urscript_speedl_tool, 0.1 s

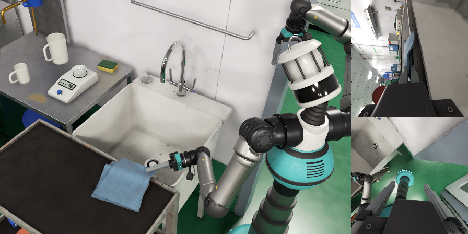R 464 785 1190, 0 100 0, 97 0 24, 80. L -56 1169 930, -95 21 -24, 15 96 24, 6. Camera 2072, 3 68 73, 100 -4 0

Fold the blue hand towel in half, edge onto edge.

speedl(in_tool([0.000, 0.000, 0.000, 0.00, 0.00, 0.00]), a=5) # right
rq_move(0) # right
speedl(in_tool([0.000, 0.000, 0.000, 0.00, 0.00, 0.00]), a=5) # left
rq_move(193) # left
